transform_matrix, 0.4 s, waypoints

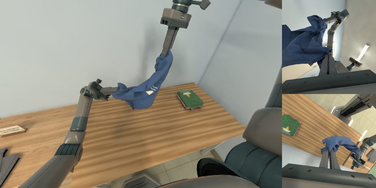R 558 -284 606, 1 17 -99, -32 93 16, 7. L 515 -17 473, -58 -72 38, 3 45 89, 3. Base. Head -17 43. Camera 135 -26 786, 70 -22 -69, -30 -95 0
right matrix: -0.946 -0.324 0.013 0.558 -0.317 0.933 0.169 -0.284 -0.067 0.155 -0.986 0.606; gripper: 0.007
left matrix: 0.814 0.029 -0.580 0.515 -0.528 0.452 -0.719 -0.017 0.241 0.892 0.383 0.473; gripper: 0.003
base: 0.000 0.000 0.000
head: -0.301 0.751

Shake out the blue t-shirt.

right matrix: -0.860 -0.510 0.007 0.558 -0.489 0.829 0.271 -0.294 -0.144 0.230 -0.963 0.553; gripper: 0.006
left matrix: 0.683 -0.256 -0.684 0.516 -0.591 0.357 -0.723 -0.005 0.429 0.898 0.093 0.505; gripper: 0.000
